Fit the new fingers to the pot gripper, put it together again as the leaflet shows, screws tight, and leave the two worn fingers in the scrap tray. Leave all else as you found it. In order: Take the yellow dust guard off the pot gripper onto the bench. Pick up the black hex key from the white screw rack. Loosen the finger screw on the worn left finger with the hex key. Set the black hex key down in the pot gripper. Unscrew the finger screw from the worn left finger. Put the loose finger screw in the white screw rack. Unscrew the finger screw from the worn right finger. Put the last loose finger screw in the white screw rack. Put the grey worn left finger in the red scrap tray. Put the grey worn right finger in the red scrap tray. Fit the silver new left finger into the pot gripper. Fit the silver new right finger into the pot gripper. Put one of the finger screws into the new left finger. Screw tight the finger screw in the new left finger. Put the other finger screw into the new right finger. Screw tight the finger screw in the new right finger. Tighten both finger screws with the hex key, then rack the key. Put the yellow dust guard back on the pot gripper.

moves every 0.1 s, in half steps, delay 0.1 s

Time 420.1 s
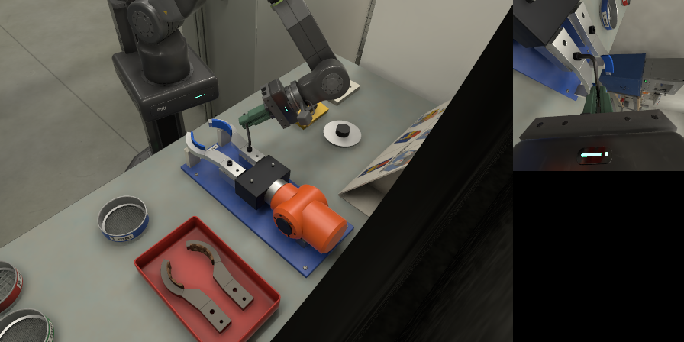C549 R496654421414550490451413493005e505553466

R494500498499488498500
R494500498500488500500
R494500498
hold
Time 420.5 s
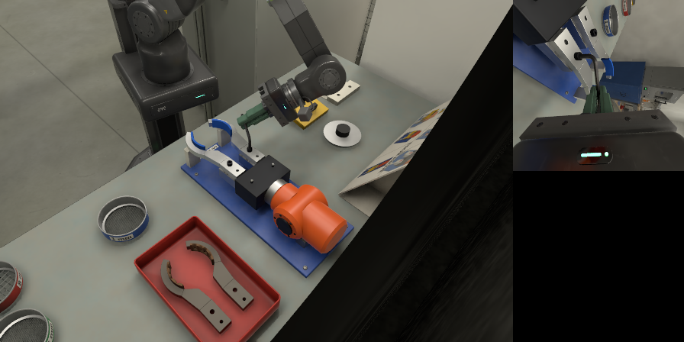C549 R495654421415550483451413490005e504552468

hold
R498496499501500498504
hold
R498494499
R498492499
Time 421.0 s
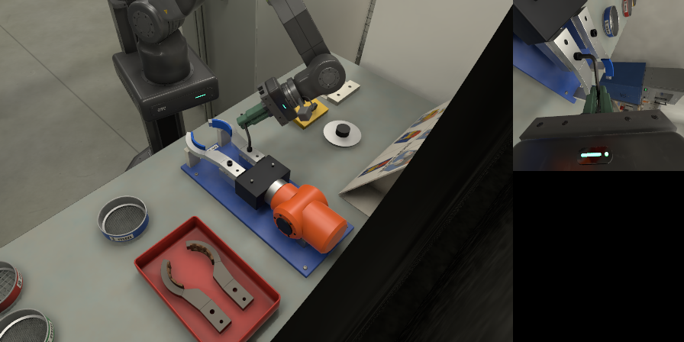C549 R495654421415551484450414490005e503551468

R498488499
R498488501
R498486501
R498486501
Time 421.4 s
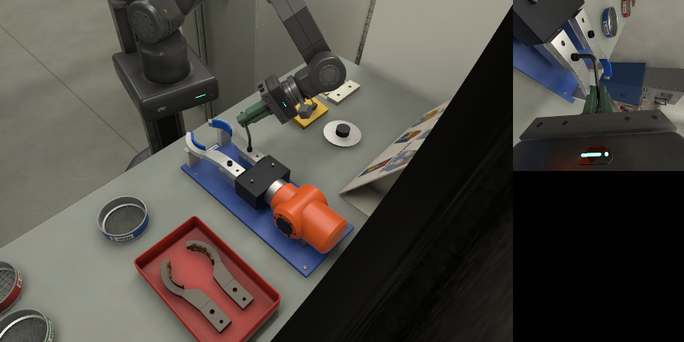C549 R495652421416551483450414490005e502550468

R496486501
R494488498500498500500
R491490495500494500500
R486492490500490500500
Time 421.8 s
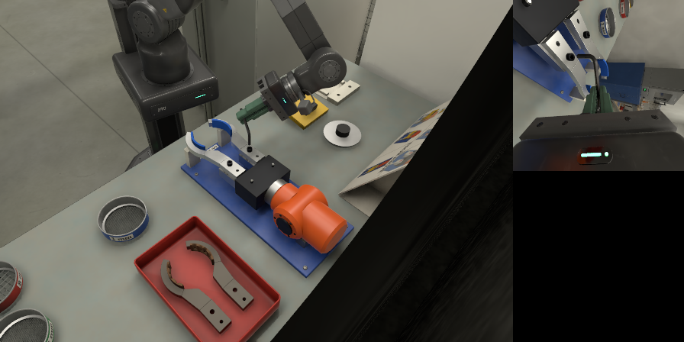C549 R495649420416551483450414490005e501548469

R480496483500488500500
R475498480500486500500
R473500479500484500500
R473498479501482498500
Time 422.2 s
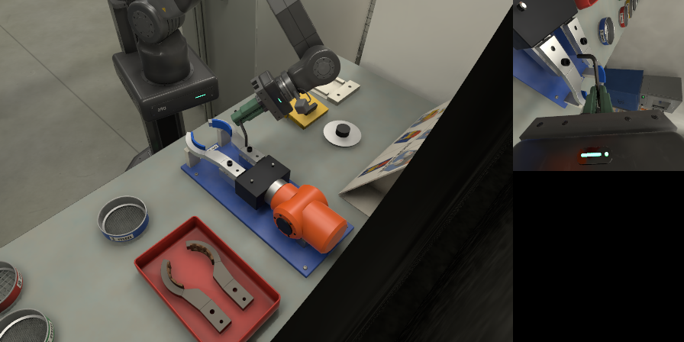C549 R491648417417551476452414485005e498546469

R475498480502482499500
R475498480502482501500
R475500480500484500500
R475500480500484500500
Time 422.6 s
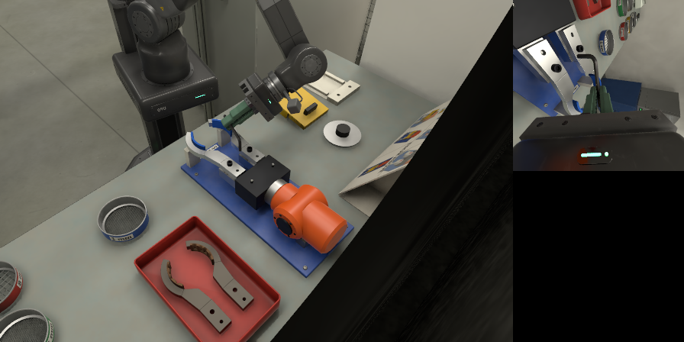C549 R486648413421551466454414478005e494544469

R475498480501484498500
R475498480501482498500
R476500482500482500500
R482504484500484500500
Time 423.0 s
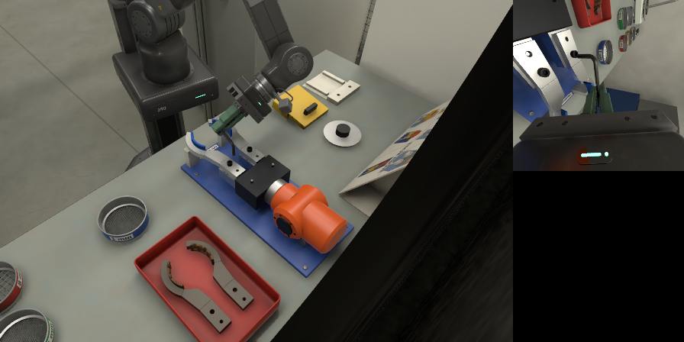C549 R481648408426552457456415472005e490541468

R486510490
R491512495500496500500
R496512499
R498508501
